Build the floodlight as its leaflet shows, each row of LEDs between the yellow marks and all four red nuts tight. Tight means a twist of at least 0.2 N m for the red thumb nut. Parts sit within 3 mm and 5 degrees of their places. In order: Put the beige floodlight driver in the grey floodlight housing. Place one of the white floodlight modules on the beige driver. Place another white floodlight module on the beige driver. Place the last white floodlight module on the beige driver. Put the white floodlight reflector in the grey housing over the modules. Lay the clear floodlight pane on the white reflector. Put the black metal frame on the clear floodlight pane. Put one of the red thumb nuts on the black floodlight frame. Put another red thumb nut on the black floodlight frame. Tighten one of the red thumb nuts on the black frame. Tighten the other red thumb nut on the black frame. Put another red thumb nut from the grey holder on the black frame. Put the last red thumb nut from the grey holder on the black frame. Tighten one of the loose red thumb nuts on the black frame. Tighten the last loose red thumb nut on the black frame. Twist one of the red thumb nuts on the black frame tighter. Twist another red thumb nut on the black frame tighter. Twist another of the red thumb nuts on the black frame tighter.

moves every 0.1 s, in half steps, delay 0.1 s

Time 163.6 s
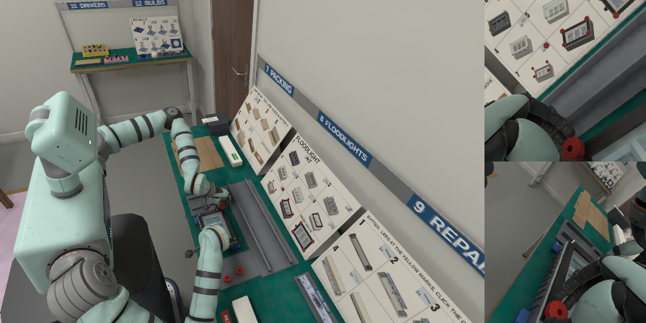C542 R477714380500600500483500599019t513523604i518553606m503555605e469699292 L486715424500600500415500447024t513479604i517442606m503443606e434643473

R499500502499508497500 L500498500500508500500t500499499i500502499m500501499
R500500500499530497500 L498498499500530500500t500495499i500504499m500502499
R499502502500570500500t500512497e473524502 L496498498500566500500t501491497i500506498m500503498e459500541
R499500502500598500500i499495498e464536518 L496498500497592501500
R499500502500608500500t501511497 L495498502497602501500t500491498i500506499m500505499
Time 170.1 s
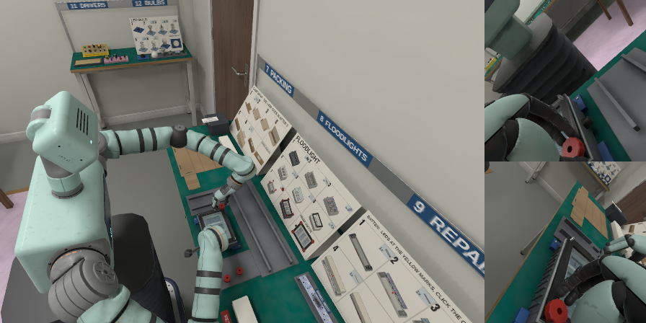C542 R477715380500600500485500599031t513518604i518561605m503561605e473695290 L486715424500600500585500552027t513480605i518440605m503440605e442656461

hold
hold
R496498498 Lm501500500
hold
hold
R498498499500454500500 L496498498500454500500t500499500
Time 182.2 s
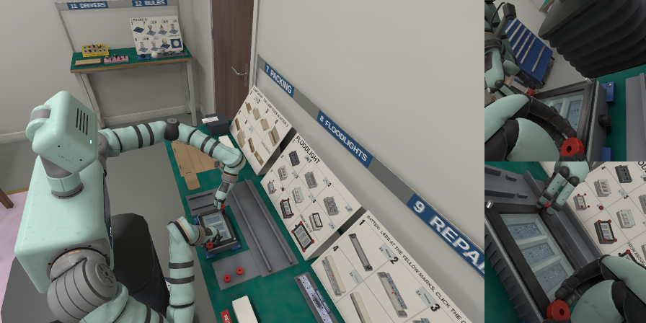C542 R477716381500600499566501575026t513520604i518559605m503558604e465704295 L485715425500600500556500583018t514476603i518446605m503444606e437657468

R497496497502390501500i500501500m500501500e538452455 L498496499500574500500t499497499i500502499m500502499
R499496497501392503500i500501500m500502501e536458482 L498496499502526501500t500499500i500499500m500499500
R498496499501392503500i500501500e538462507 L496496498502470501500t500500499i500498500m500498500
R498496499501390503500i500501500m500502501 L496498498500422500500t500501500i500497500m500497500e467502547
R497496501499390502500e543468548 L496498498500400500500t500501500i500497500m500497500
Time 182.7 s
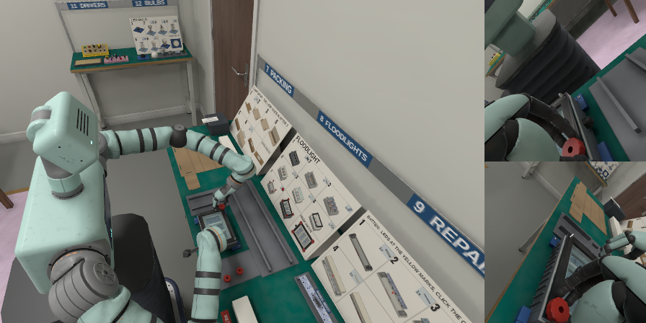C542 R477716380501600499468501595030t513518604i518560605m503560605e476692291 L485715424500600500574500568022t514478604i518445605m503443605e438657467

R499496502500390500500t500501500m500499500 L496496500500394500500t500502500i500496500m500496500
R500496500500392500500t500505500i500496500m500495500 L494498500498392499500t500502500
R498494499499392502500e539458579 L496496498499392497500t500502500m500497500
R498496499499390502500t500505500i500496500m500495500 L498496499499392497500i500498500
R500496500500392500500t500503500i500496500 L498498499499392497500t499502501m500499500
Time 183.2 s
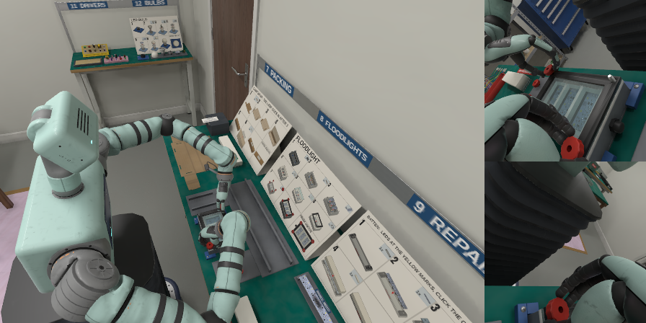C542 R477715379500600500402500521023t513521605i518558605m503557605e487681310 L485715424500600502480498598028t514480604i518440605m503439605e421654484

R500496500500426500500t500503499i500499500m500499500 L497496497498400499500
Rt500507498i500497499m500499499 L496496494498410499500
R499496497498508499500t500510497i500495498m500498498 L496496494498412499500e492518503
R497496497500552500500 L498496495501406498500
R496498498500578500500t500510498i499494499m500496499e479540448 L503496499502410496500
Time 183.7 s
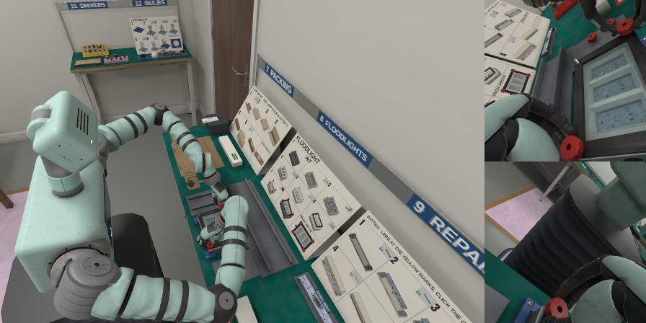C542 R478715380500600500401500488019t514524604i518555605m503555604e489679313 L485715424498600500410498543031t513482605i518439605m503438605e418652487

R496496498500552500500i499495499 L503494497500444496500
R496496498500518500500
hold
Rm501497499
hold
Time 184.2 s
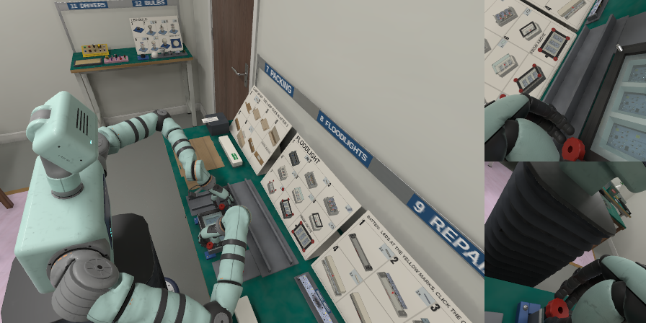C542 R477715380500600500402500520019t513523604i518555605m503554605e486682308 L486715424500600499401500510031t513482605i518439605m503438605e419654485

hold
hold
L496498498
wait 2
R498496499501508498500 L498496499502492501500t500498500i499499501m500501500
R497498501501546498500 L498496499502454501500t500494500i499504501m500506500
R496498500500586500500 L499498497500414500500
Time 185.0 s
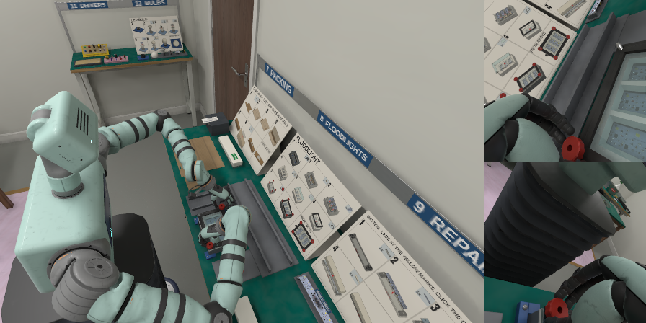C542 R477715380501600500404501528019t513523604i518555605m504554605e485684305 L485715424499600500400499502031t513481605i518438605m503439605e422655484

R496498498500604500500e461542434 L499498497500396500500t500495500i500506500m500506500
R496498498502608501500 L501496498503400499500t500497499i500503499m501501499
R497498501502608501500t502511497e458534445 L500494500503440499500t500494498i500505498m501502499
R497498501501606498500e460532461 L498494499503490499500t501490497i500507498m500503499
R497498503501608498500 L496496500500546500500t501489497m500503499e474502526
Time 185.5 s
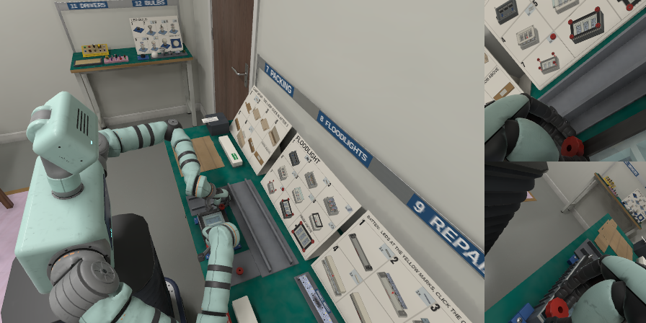C542 R477715380500600499471501596019t513524604i518555605m504555605e474693290 L486715423500600500424500436021t512476604i518444605m504443605e432658474

R497498503500608500500e467536501 L495496502500588500500t501493498i500504499
R497498503500608500500 L496496500500604500500
R498498504501608498500e468546551 L496498500500608500500t500493498i499505499m500503499
R498498504501606498500 L496498500498608499500t500492498i499506499m500504499
R499498502499604497500 L496496500497606501500t501491498
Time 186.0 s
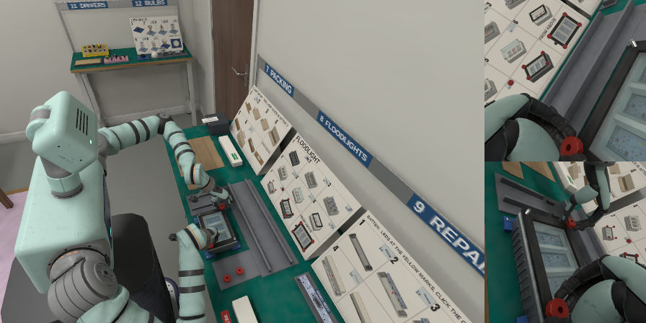C542 R477715380499600500568501574019t513523604i518555605m504555605e465705298 L485715424499600501401498516019t513475604i518444605m503443605e418654486

R499496502499598497500 L496496500497598501500
R501496503499592497500t503510497 L497496501496592498500t501492498i500506498
R499496502496568498500t502506499i500498500m500499500e375538608 L499496502498594499500
Rt500501500i500501500m500501500 L499496502498600499500
R497498501499478497500t500499500i500501500m500501500e517498479 L498496499498606499500
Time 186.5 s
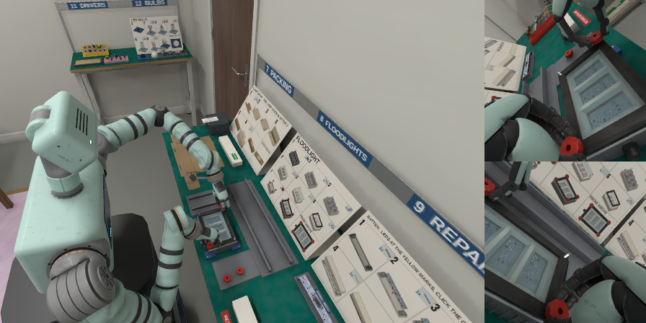C542 R477715381498600500600501505020t512523604i518555605m503555605e438718325 L485715424500600501454499589019t513475604i518444605m503443605e420653485

R498498499499430497500t501498500i500502500m500501500 L499496497500608500500
R499498497498400499500t501498500i500503500m500502500 L499496497499608502500
R498498495500392500500t500497500i500504500m500503500 L499496497499608502500
R496496494501392503500t499496500i500502500m500503500 L497496497502608501500
R496494494501390503500 L497496497503608499500e566488419
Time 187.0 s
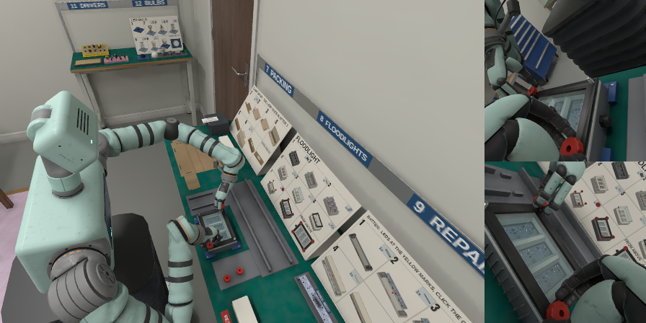C542 R477716381501600499569501573027t513519605i518559605m503558605e465704296 L485715425500600499553501585019t514475604i518445605m503444605e436657469

R497494497501390503500i500501500m500502500e539448449 L498496499503582499500t499495499i500502500m500501500
R499496497502392501500 L496496498t499499500i500499500m500499500
R499496497502392501500i500502500e537462500 L494496498503480499500t499500500i500498500m500498500
R501496498501392503500 L494498498502430501500t499501500i500498500m500497500
R500496500499392502500e542468544 L496498500502402501500t499500499i500497500m500496500
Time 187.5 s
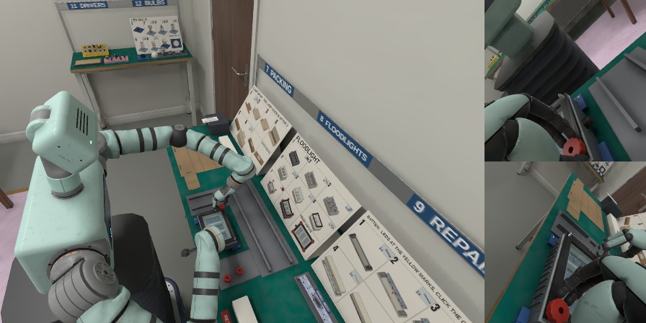C542 R477715380501600499472501596031t513517605i517560605m503561605e476692291 L485715424500600500576500564023t515479605i518444605m503443605e439656466

R500496500499392502500 L496498500500392500500t500500499i500496500m500496500
R498496499499392502500t500506500i500496500m500495500 L496498500500392500500t500501499i500498500m500497500
R498496499499392502500e539460579 L496496500501392498500e436488560
R500496500499390502500m500495500 L496496498499390497500t500502500m500499500
R500496500500390500500t500504500i500496500m500497500 L498498499499390497500i500499500
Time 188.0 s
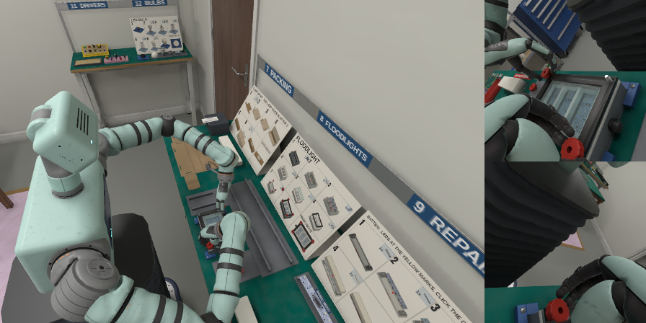C542 R477715379500600500403500525024t513521605i518558605m503557605e487681309 L485715424499600502485498599028t514480604i518441605m503439605e422654484

R500496500500418500500t500503499i500499500m500499500 L498496499499396497500t499502501
R500496500498464499500t500507498i500498499m500499499 L496494494499408497500i500498501
R499496497498500499500t500510497i500496499m500498499 L495496491498414499500e491510505
R497496497500546500500i500495499 L499496493498408499500i500499500e496542498
R496498498501584498500t500510498i500494499m500497499e476544442 L502494496499400497500t500497500i500503500m501502500
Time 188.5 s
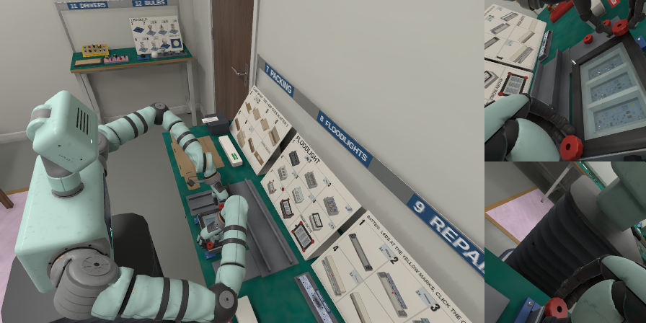C542 R478715380500600500401500486020t513523604i518556605m503555605e489678313 L485716424498600500412498547031t513483605i518439606m503439605e418651487

R496498498501602498500m500496499 L502494496502394496500t500494500i500506500m501505500
R496496498500606500500 L502494496503392497500t500494500i500505500
R496496500502606501500m500497499e462542430 L501494498503392497500t500495500i500505500m500505500
R496498500502608501500 L500496500503398497500t500498499i500502499m500500499e569502440
R497498501502608501500t502511497e458536445 L498496499503436499500t501495498i499505498m500501499
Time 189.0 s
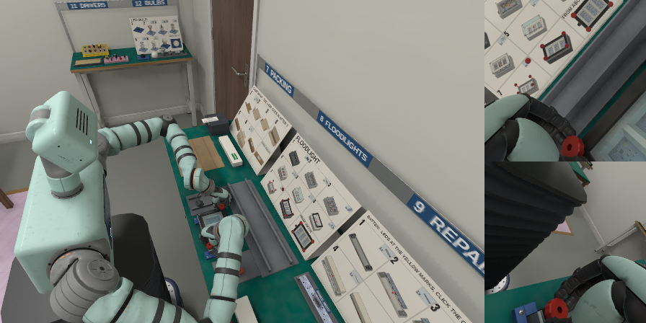C542 R477715380501600499426501567019t512523604i518555605m503554605e481688298 L486715424499600499409499458022t513477605i518443606m504443606e428657478

R497498501501608498500 L498496499503486499500t501490497i499507498m500502499
R497496503501608498500e462532477 L496496500501540498500
R496498505500608500500 L495496502500584500500m500503499
R496498505500608500500e468540524 L495496502500604500500i500508498m500504499
R497498503501608498500 L496496500500610500500
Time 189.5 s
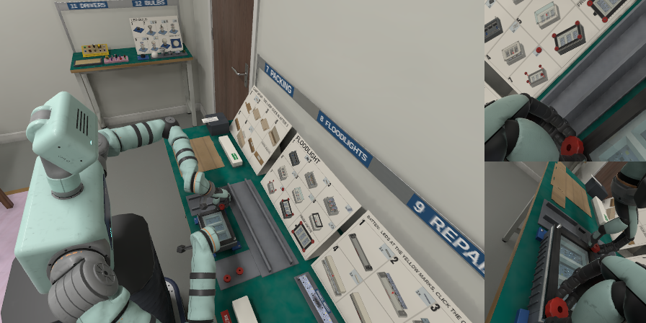C542 R477715380499600499530501595019t512524604i518555605m503554605e470699291 L486715423499600500404499472019t514475604i517444605m503443605e423657482

R498498504501606498500 L494498500500608500500
R499496502501604498500t504510497e436570597 L493498501498606499500
R499496502499598497500 L495498502497600501500
R500496504499592497500 L497496503498592499500
R498496504499572497500t501506499i500498499m500499500e371540611 L498496504498592499500e512512492
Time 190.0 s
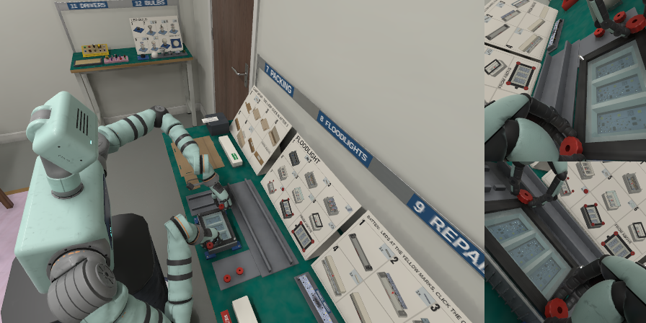C542 R477715380499600501596501528019t513523604i518554605m503554605e446717317 L485715424499600502424498565019t513475604i518444605m503443605e418649487

R497496501496534498500t500502500i500501500m500501500 L499496502497600501500
R497498501496484498500t500499500i500501500m500501500e511498489 L498496499497608501500
R497498501499434497500i500502500m500501500 L498496499497608501500
R499498497501404498500t500498500i500503500m500502500 L499496497497608501500
R498498495500392500500t500498500i500504500m500503500 L499496497500608500500
